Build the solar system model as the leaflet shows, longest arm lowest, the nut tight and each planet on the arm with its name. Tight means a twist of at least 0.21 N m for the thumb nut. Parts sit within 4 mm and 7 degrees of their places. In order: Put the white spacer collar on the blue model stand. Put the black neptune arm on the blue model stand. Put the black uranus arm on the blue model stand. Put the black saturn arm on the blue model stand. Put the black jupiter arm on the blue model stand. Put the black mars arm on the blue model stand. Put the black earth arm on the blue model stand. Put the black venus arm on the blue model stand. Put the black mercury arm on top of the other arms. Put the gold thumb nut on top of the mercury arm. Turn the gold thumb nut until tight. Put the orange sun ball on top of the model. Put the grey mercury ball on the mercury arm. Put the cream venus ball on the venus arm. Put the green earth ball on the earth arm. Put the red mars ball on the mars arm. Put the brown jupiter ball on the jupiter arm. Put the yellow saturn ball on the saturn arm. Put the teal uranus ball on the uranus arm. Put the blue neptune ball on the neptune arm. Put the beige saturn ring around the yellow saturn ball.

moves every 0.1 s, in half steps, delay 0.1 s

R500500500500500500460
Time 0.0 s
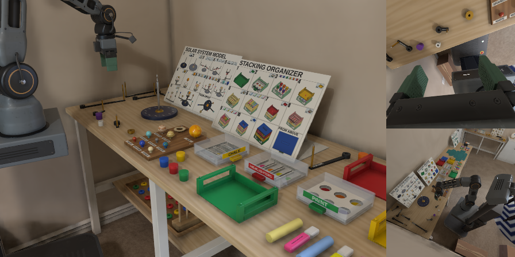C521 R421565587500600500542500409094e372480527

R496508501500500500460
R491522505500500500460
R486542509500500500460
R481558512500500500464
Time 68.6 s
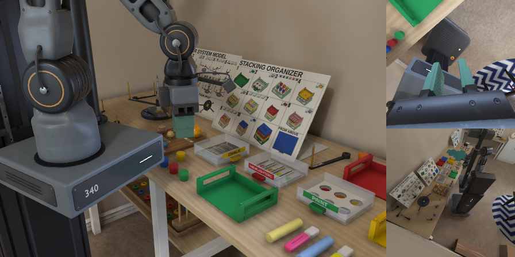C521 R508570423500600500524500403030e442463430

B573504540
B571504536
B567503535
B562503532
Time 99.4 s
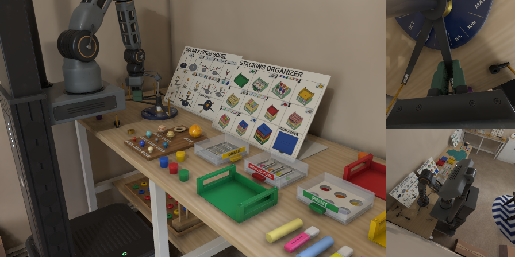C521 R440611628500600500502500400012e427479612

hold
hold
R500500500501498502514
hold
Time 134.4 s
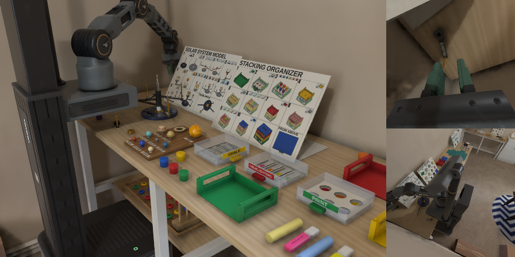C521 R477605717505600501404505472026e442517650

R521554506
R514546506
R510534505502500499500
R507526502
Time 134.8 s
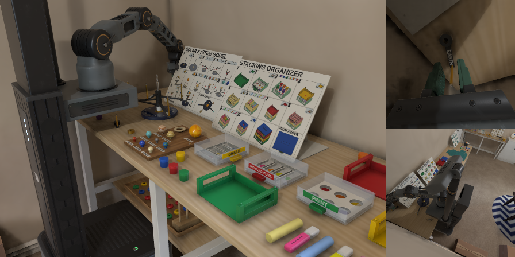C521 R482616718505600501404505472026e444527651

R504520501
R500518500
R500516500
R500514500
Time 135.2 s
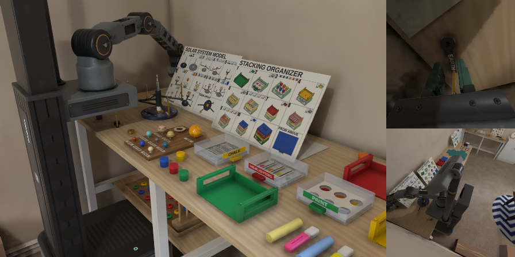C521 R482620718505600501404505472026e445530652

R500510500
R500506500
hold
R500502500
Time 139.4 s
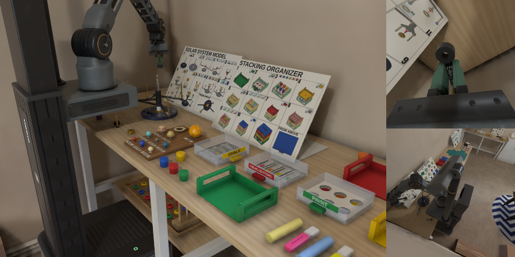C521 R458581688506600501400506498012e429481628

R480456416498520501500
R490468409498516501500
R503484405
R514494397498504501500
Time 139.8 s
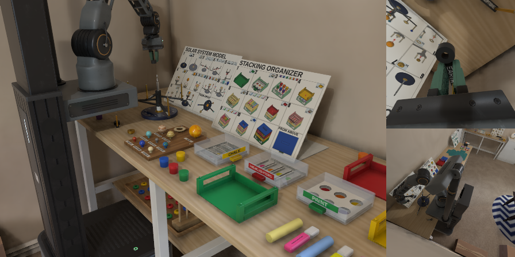C521 R457576671505600500400505506012e424471614

R520500397
R523502400
R522502409
R518502417
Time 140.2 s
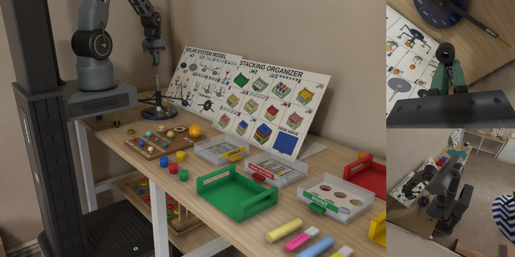C521 R461576651505600500400505507012e423467602

R512500431
R510500444
R509500462500500500500
R507500475
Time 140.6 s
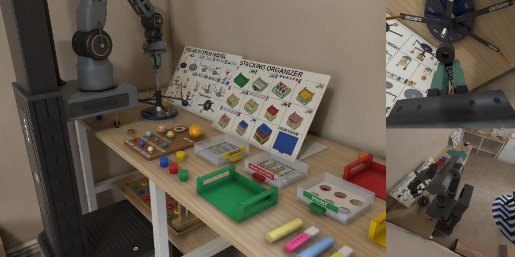C521 R463576639505600500400505507012e421465596

R502506487
R502514493
R502516499
R502514499
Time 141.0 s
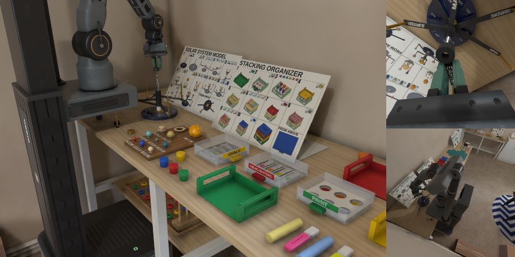C521 R463578637505600500400505507012e422465597

R500510500
R500508500
hold
hold
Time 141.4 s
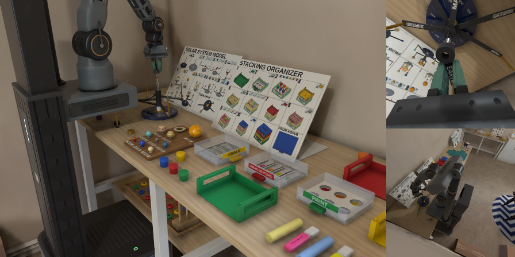C521 R463580637505600500400505507012e423466598

hold
R500502500
R500506500
R500512500
R500516500
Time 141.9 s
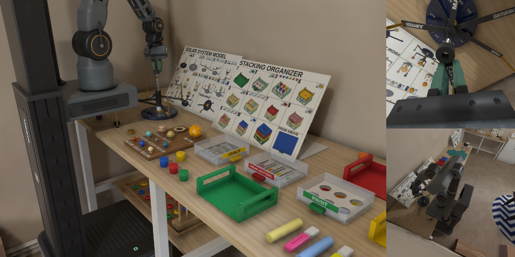C521 R463581637505600500400505507012e424466599

R502520499
R502522499
R502520499
R500520500
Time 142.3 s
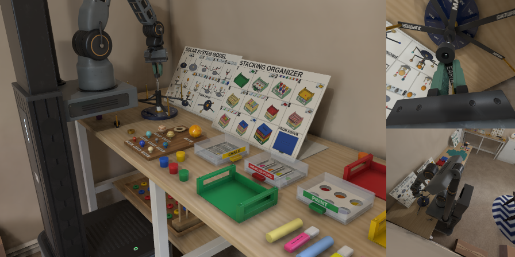C521 R464586637505600500400505507012e427467602

R500516500
R500512500
R500508500
hold
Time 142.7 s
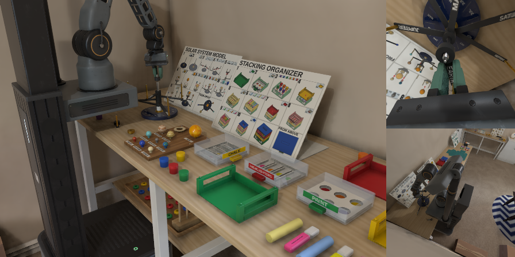C521 R464588637505600500400505507012e428468604

hold
R501500502
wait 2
R498500501
R498502501
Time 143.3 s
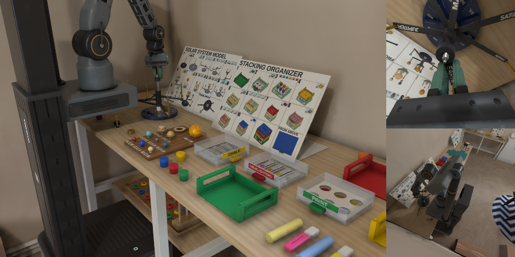C521 R464589638505600500400505507012e429468604

hold
R500504500
R500504500
R500506500
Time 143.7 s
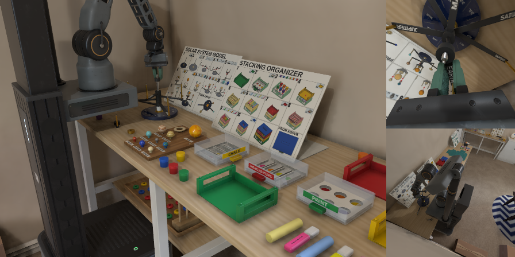C521 R464589638505600500400505507012e429469604

R500506500
R500508500
R498510501
R498512501
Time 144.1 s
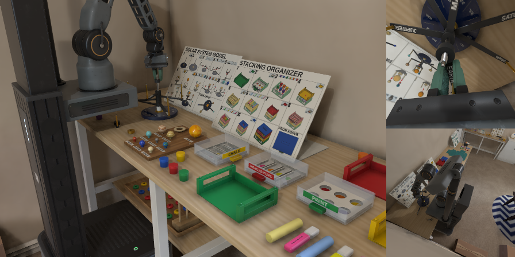C521 R463591638505600500400505507012e430469606

R500514500
R500516500
R500520500
R500522500
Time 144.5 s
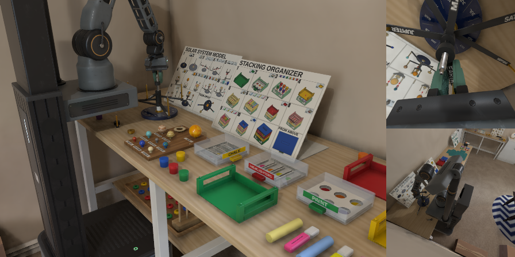C521 R464594638505600500400505507012e432471608

R500518500
R501514502
R500510500
R501508502
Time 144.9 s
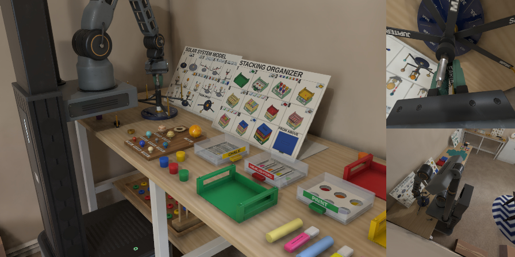C521 R463598638505600500400505507012e434472610

R500506500
hold
hold
hold
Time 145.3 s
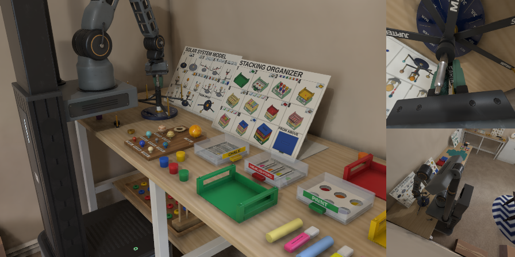C521 R464599638505600500400505507012e435473611

R500500500500500500514
hold
hold
hold
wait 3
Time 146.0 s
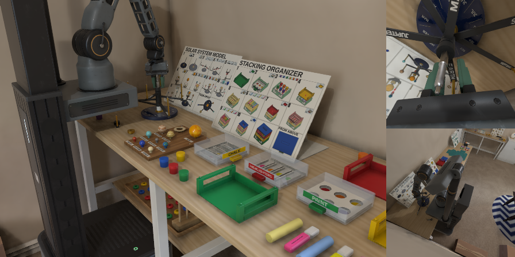C521 R464599638505600500400505507026e435473611

hold
R500486500500500500510
R498472501
R498452501
R499438498
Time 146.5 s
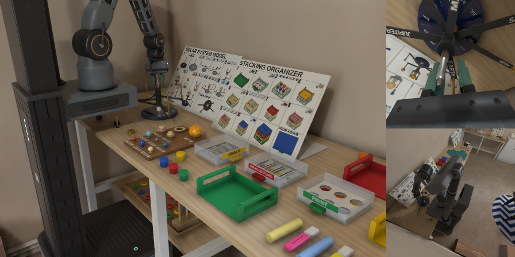C521 R463595638505600500400505507026e431470607

R501420497
R501414497500498500500
R506432498500488500500
R508460498498476501500
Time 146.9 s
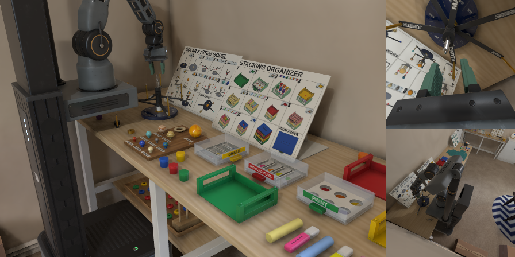C521 R463578637506600500400506505036e421465596

R512484498498468501500
R514494498498464501500
R515496495499464503500
R515496493499464503500
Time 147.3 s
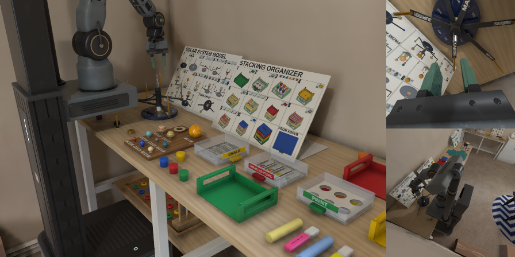C521 R466575637505600500402505482036e421465595

R513498494498464501500
R513498494500462500500
R513498496500462500500
R515496493498464501500
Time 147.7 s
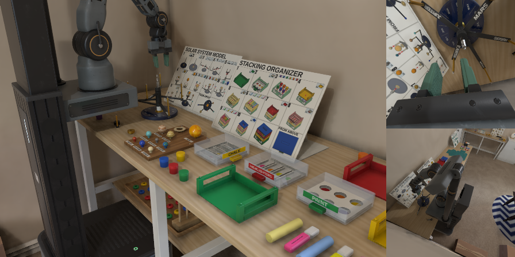C521 R469574636504600501410504457036e422465595

R515496493498464501500
R513498494500464500500
R513498494500462500500
R513496494498464501500
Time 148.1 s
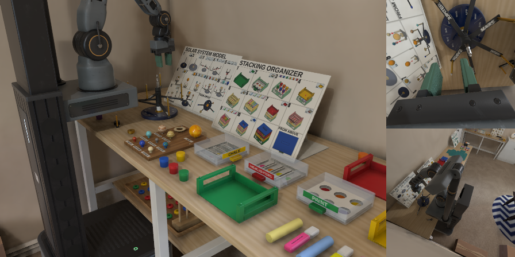C521 R471574634503600501425504434036e423465595

R515496493498464501500
R515496495498464501500
R513496496498462501500
R513496494498462501500
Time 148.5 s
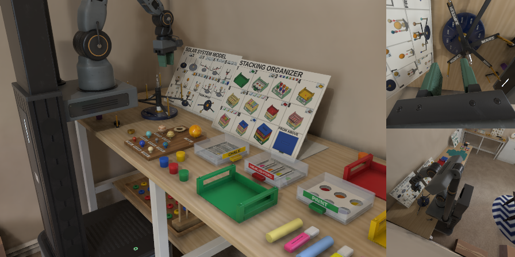C521 R475573633502600501448502415036e424465595

R513496494500464500500
R513496496501464502500
R515496495499464503500
R515498493498464501500
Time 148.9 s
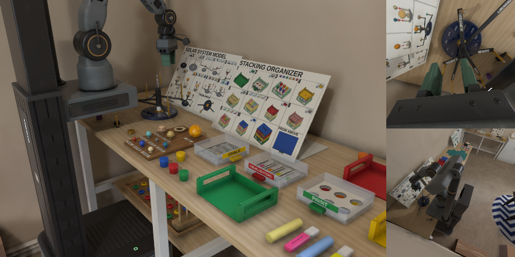C521 R477572632501600501469502405036e425466595

R512498492498464501500
R513496494500464500500
R515496495500464500500
R513496496498466501500
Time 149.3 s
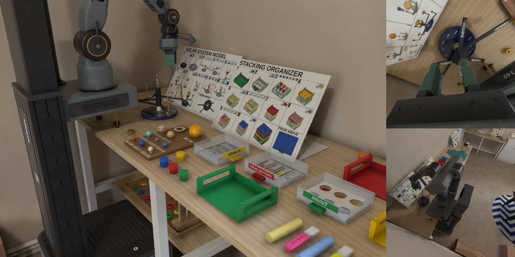C521 R480571631501600501498501400036e427466595

R511498496498470501500
R510498497500474500500
R506498498500482500500
R503498497500488500500
